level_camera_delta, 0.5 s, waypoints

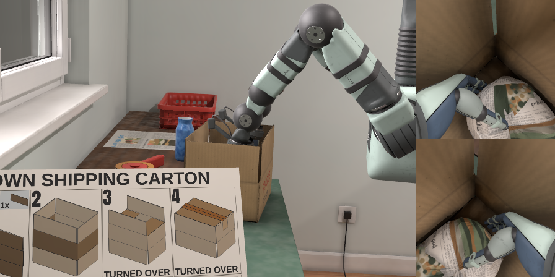R 87 456 1602, -32 74 -59, 11 65 75, 78, tips 13 -6 104, 18 85 105, 3 85 105, -10 85 102. L 62 453 1486, -6 74 68, 20 -65 73, 78, tips 13 6 105, 18 -84 106, 3 -85 105, -11 -85 102. Base. Camera 1274, 1 22 98, 100 -4 0

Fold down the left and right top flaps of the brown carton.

R499402497499500500499t500501500i500500500m500499500r500501500 L499398498500500500499t500500500i500499499m500500500r500500500 B500500500
